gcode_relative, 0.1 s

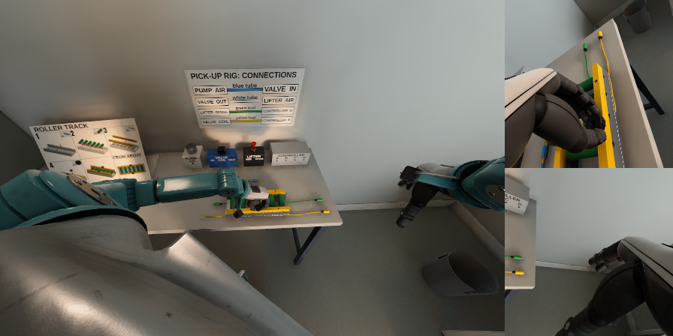R 458 -114 347, 0 0 -100, 100 0 0, 96, tips 15 -12 123, 21 106 124, 4 106 125. L 396 224 71, -1 1 -100, -87 49 1, 19, tips 15 -29 124, 24 -63 125, 6 -64 125. Base. Head 35 47. Camera 102 46 669, 56 39 -73, 57 -82 0

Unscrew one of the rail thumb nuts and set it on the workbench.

T2 G91 G1 X-0.5 Y0.4 Z1.1 A-0.2 B0.0 C12.1 S4.4
